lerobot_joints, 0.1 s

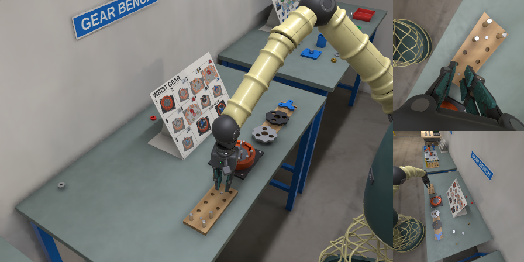R joints 135 4 43 101 -40 -53 -28, 679 101 103, -1 0 -100, 100 -5 -1, 21. Torso joints 555. Base. Camera 569 972 1019, 18 -76 -62, -98 -22 -1
{"j1.pos": 135.0, "j2.pos": 3.7, "j3.pos": 43.4, "j4.pos": 100.6, "j5.pos": -40.4, "j6.pos": -53.2, "j7.pos": -28.0, "grip.pos": 19, "t1.pos": 555.0, "forward.pos": 0.0, "left.pos": 0.0, "turn_left.pos": 0.0}

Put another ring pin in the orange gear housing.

{"j1.pos": 133.2, "j2.pos": 0.0, "j3.pos": 44.6, "j4.pos": 95.9, "j5.pos": -39.1, "j6.pos": -54.2, "j7.pos": -27.7, "grip.pos": 17, "t1.pos": 555.1, "forward.pos": 0.0, "left.pos": 0.0, "turn_left.pos": 0.0}
